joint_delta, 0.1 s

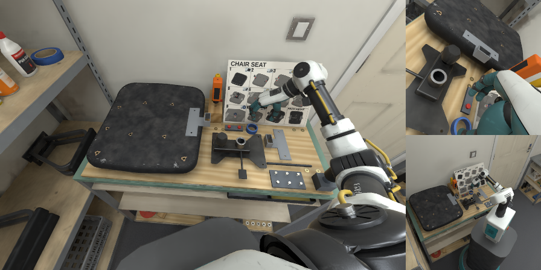R joints 24 53 89 84 -91 -54, 459 -437 172, 0 -1 -100, 51 86 0, 55, tips 15 12 124, 24 82 125, 6 82 125, -10 40 66, -21 39 60. Torso joints 381. Base. Head -20 50. Camera 72 -32 677, 59 -22 -78, -34 -94 0

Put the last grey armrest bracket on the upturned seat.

R468529453541511414501t500500500i500500500m500500500r500500500l500500500 B500500500
